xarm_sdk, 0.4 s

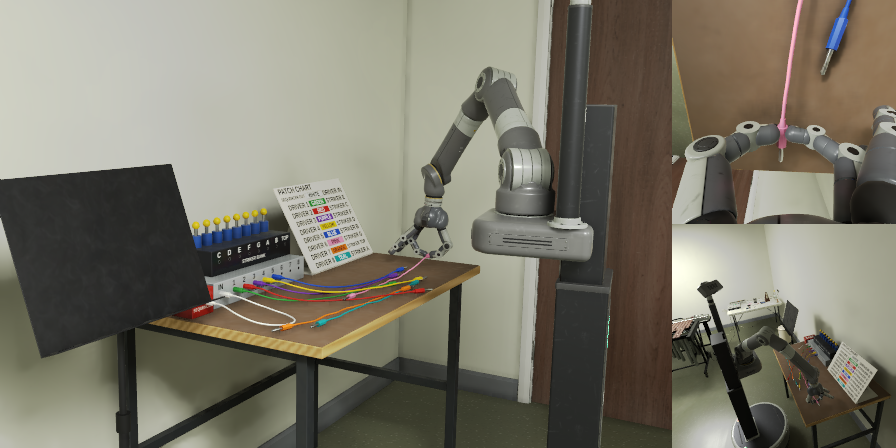R 429 -476 34, 7 -1 -100, 100 -4 7, 5, tips 0 -17 156, 30 117 163, 0 11 159, -30 116 165. Base. Camera -202 1986 545, 36 -92 -16, -93 -37 1
arm.set_servo_cartesian([429.4, -475.5, 34.3, 175.8, 0.3, 87.5])
arm.set_gripper_position(28)
arm.move_thumb(0.0, -17.0, 156.0)
arm.move_index(30.3, 116.8, 163.5)
arm.move_middle(0.0, 11.3, 158.6)
arm.move_ring(-30.3, 115.5, 164.9)
base.move(0.0, 0.0, 0.0)

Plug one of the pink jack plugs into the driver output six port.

arm.set_servo_cartesian([429.4, -475.6, 50.2, 175.9, 0.1, 87.5])
arm.set_gripper_position(0)
arm.move_thumb(0.0, -0.7, 146.6)
arm.move_index(30.3, 103.8, 172.1)
arm.move_middle(0.0, -13.5, 142.0)
arm.move_ring(-30.3, 108.0, 169.7)
